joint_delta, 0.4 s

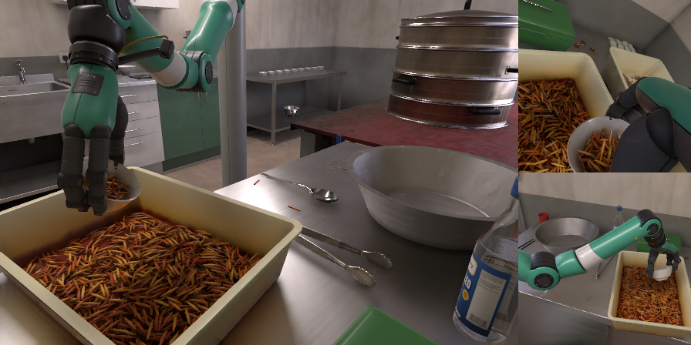R joints 10 53 64 4 -84 -16, 877 -111 181, -7 -9 -99, 99 9 -8, 81, tips 22 8 153, 30 113 155, 6 107 154. Camera 1326 121 390, -92 0 -39, 0 100 1

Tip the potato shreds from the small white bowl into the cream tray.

R442487519342506450485t501516500i500491501m500494499
